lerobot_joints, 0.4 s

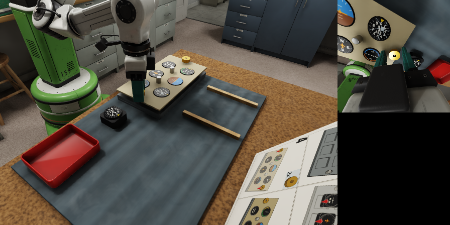R joints 82 43 -78 108 46 -111 -20, 730 -278 64, 0 0 -100, 53 -85 0, 44. Torso joints 476. Camera 1037 -670 421, -35 66 -66, 87 50 4
{"j1.pos": 82.4, "j2.pos": 43.3, "j3.pos": -77.7, "j4.pos": 108.1, "j5.pos": 46.2, "j6.pos": -111.1, "j7.pos": -20.0, "grip.pos": 47, "t1.pos": 476.1}

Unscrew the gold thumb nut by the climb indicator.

{"j1.pos": 77.1, "j2.pos": 36.8, "j3.pos": -67.9, "j4.pos": 106.7, "j5.pos": 38.3, "j6.pos": -116.5, "j7.pos": 21.6, "grip.pos": 47, "t1.pos": 476.1}
